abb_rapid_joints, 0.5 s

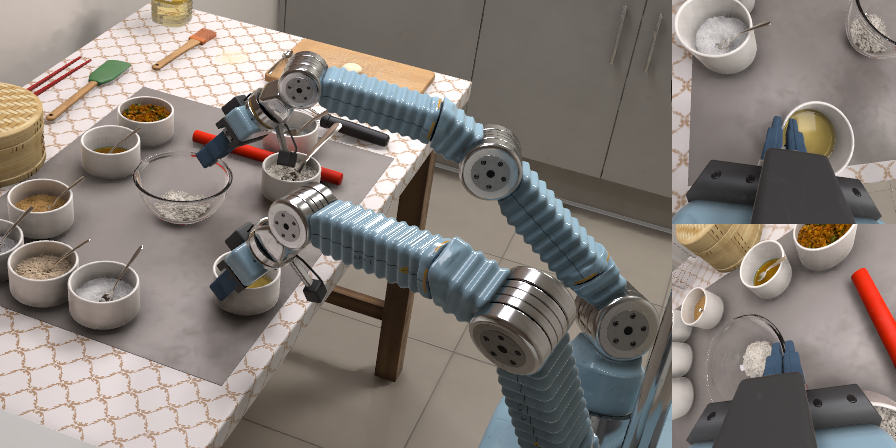R joints -26 46 -16 40 -8 58 25, 753 -75 72, 65 15 -75, -10 -96 -28, 6. L joints -17 9 -5 92 -20 49 2, 585 190 46, 56 -14 -82, -24 -97 1, 9. Torso joints 251. Camera 29 1337 1037, 27 -78 -56, -92 -38 9
T_ROB_R: MoveAbsJ [-26.3,45.7,-16.5,40.4,-8.1,58.1,25.1], vmax, fine, tool0;
T_ROB_R: g_MoveTo 6.2;
T_ROB_L: MoveAbsJ [-17.4,9.2,-4.9,92.0,-20.0,48.5,2.4], vmax, fine, tool0;
T_ROB_L: g_MoveTo 9.4;
Set_torso [250.9];

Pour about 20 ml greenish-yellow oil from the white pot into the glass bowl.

T_ROB_R: MoveAbsJ [-26.4,45.7,-16.6,40.5,-8.3,58.0,25.2], vmax, fine, tool0;
T_ROB_R: g_MoveTo 0.0;
T_ROB_L: MoveAbsJ [-18.6,14.2,-3.2,76.8,-18.1,59.0,-0.2], vmax, fine, tool0;
T_ROB_L: g_MoveTo 0.1;
